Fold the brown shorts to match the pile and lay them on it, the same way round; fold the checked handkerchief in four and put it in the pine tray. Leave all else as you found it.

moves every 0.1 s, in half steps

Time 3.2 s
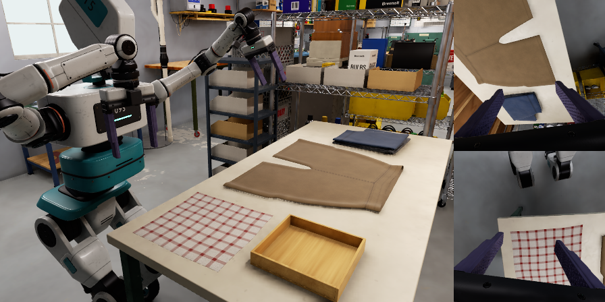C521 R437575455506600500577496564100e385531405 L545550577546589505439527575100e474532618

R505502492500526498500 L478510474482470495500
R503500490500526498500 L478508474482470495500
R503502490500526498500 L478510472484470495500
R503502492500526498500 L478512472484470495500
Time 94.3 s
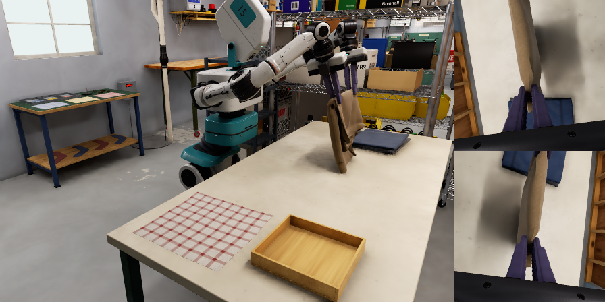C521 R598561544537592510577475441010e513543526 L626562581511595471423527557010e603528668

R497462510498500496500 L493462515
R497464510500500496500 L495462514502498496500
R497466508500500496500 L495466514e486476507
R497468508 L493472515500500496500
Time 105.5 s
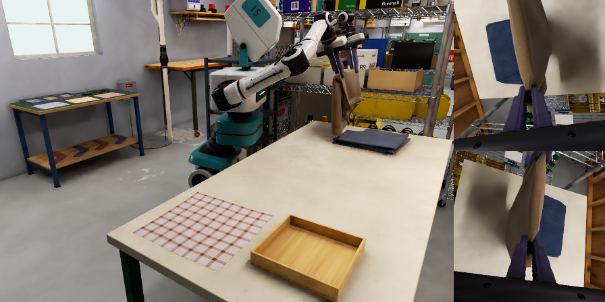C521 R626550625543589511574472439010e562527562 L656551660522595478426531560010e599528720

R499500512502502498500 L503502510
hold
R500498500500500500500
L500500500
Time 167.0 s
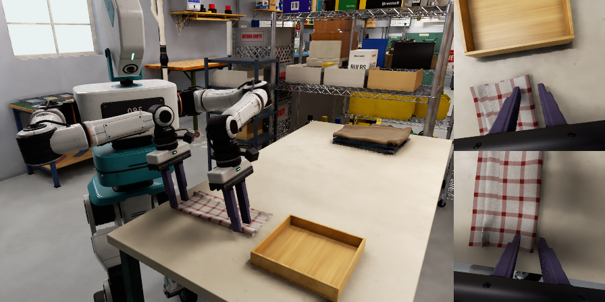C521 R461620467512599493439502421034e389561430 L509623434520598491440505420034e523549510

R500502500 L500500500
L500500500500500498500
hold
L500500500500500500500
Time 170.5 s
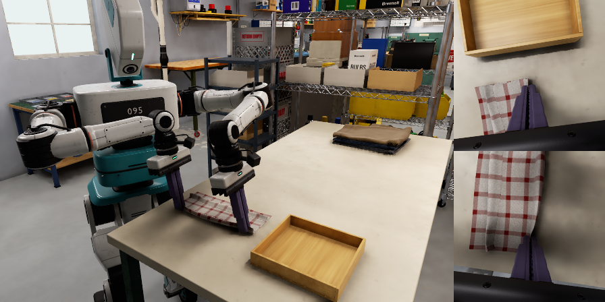C521 R461623467512599493439502421002e389563430 L511625435521597493441507420002e523550511

R505454510 L505454508
R509446513498500502500 L507446510
R513440517 L511440513500500502500
R516432523 L517432519
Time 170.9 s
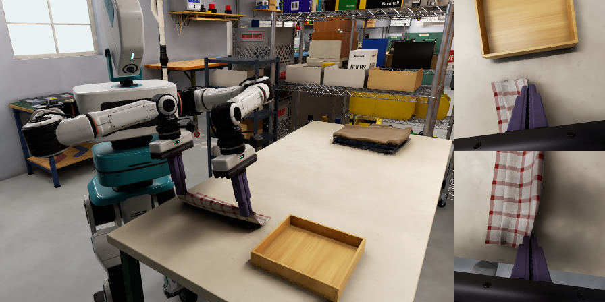C521 R463612470511599492439501421002e393556432 L513614437521597491441505420002e525545514

R518426525 L518428525
R520430527 L520432529
R520438527 L518440529
R518448523 L518450525
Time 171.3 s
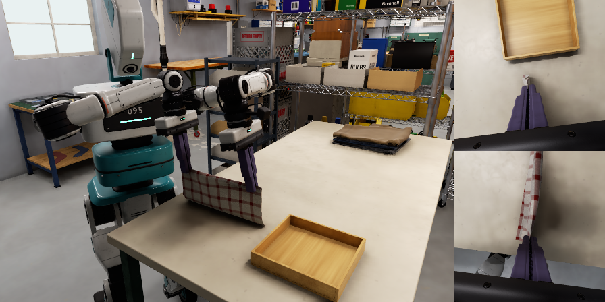C521 R467597476511599492439501421002e399547437 L517599443520598491441505420002e527539521

R515456519e514460521 L515458519
R513466517e507456519 L513464517
R511474517e507466517 L511472515
R507486510 L505484510
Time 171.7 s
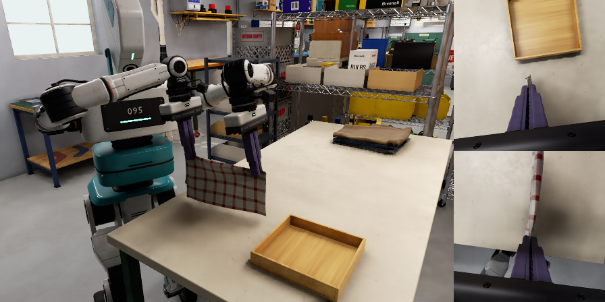C521 R470588480511599492439500421002e402539442 L520591447520598491441505420002e528536525

hold
R500500500
hold
hold
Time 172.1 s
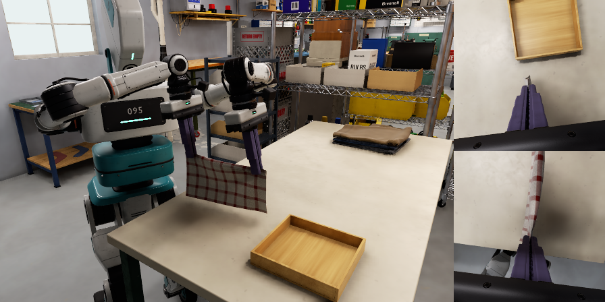C521 R470588480511599492439501421002e402539442 L520590447520598492441505420002e528536525

hold
hold
hold
hold
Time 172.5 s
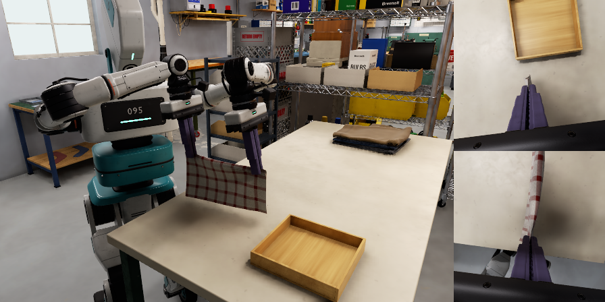C521 R470588480511599492439501421002e402539442 L520590447520598492441505420002e528536525

hold
hold
hold
hold
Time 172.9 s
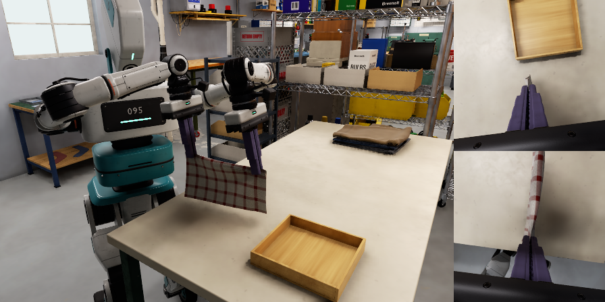C521 R470588480511599492439501421002e402539442 L520590447520598492441505420002e528536525

hold
hold
hold
hold
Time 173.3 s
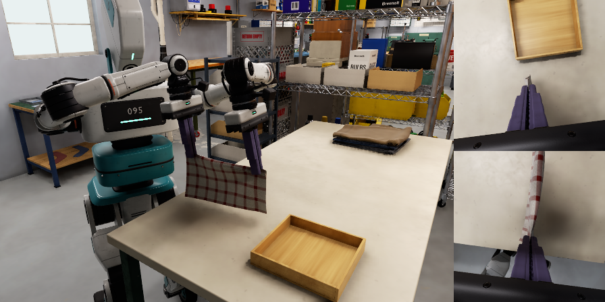C521 R470588480511599492439501421002e402539442 L520590447520598492441505420002e528536525

hold
hold
hold
hold
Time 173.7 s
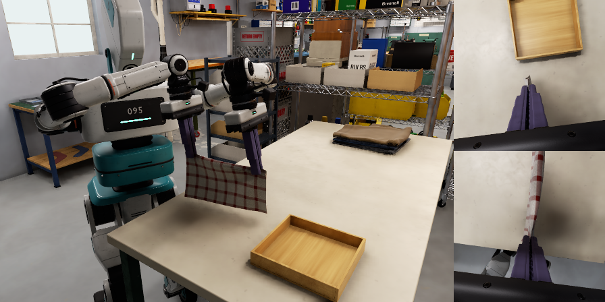C521 R470588480511599492439501421002e402539442 L520590447520598492441505420002e528536525

hold
hold
hold
hold
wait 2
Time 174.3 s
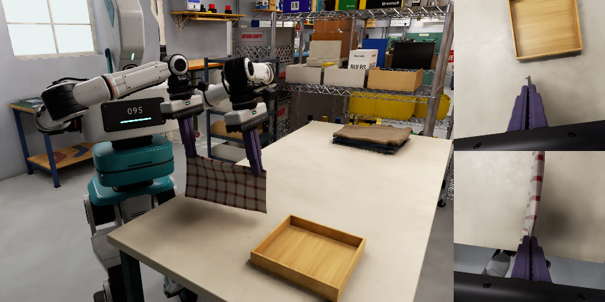C521 R470588480511599492439501421002e402539442 L520590447520598492441505420002e528536525

hold
R500508500 L500508498
R498518498502500498500 L500514496500500498500
R496524496 L498520494
R494524494504500498500 L493522490502502498500
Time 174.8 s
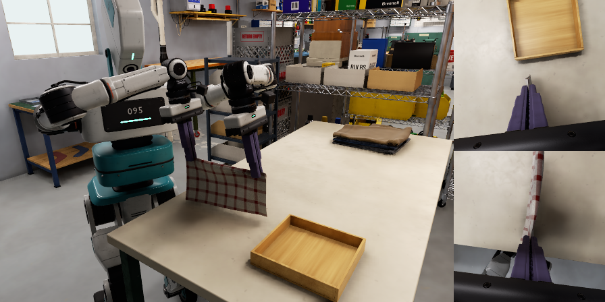C521 R470591480512599493439502421002e401541440 L520593447521597492441506420002e528537524

R493526492504498498500 L493526488
R491528489504498498500 L493528486502500498500
R487530483504500498500 L489530485504500498500
R485534481506500496500 L487532481506500496500
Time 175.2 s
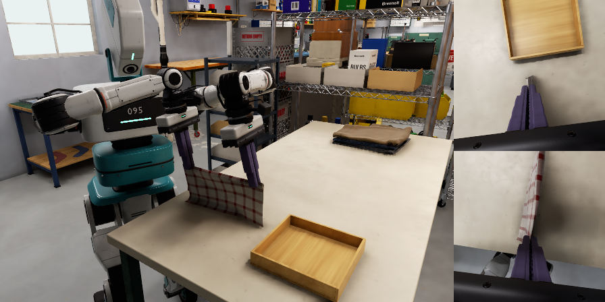C521 R468597477514599496439505421002e397545436 L518599444522597494440509420002e526539520

R482536475508500495500 L482536477506500494500
R482536471508500495500 L480538473506500494500
R478540468510500493500 L478542470510500493500
R475546464511500491500 L475544466512500493500
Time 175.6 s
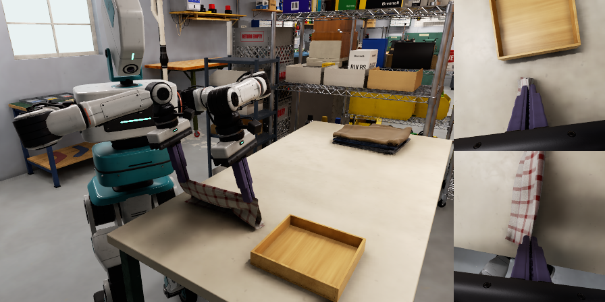C521 R464605471519598502440513421002e387553430 L514607438527596500441516421002e520542510

R473546462511500491500 L471544462511500491500
R471544464512500493500 L471540460509500491500
R471542464512500493500 L471538462509500491500
R473538464511500491500 L473536464509502491500
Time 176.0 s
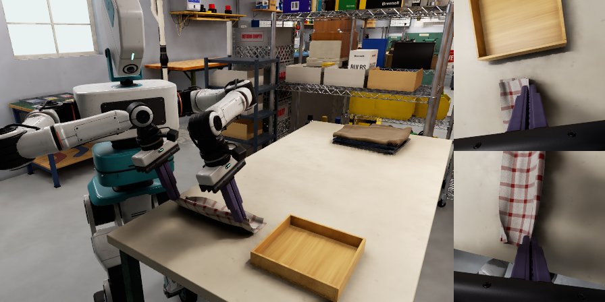C521 R458615463525596510441523423002e372563425 L507616430532594508443527423002e507547497

R476530468508500493500 L476530468507502491500
R480522473506502496500 L482524473506500494500
R487516481504500498500 L486520479
R489514485504500498500 L489516481502500498500
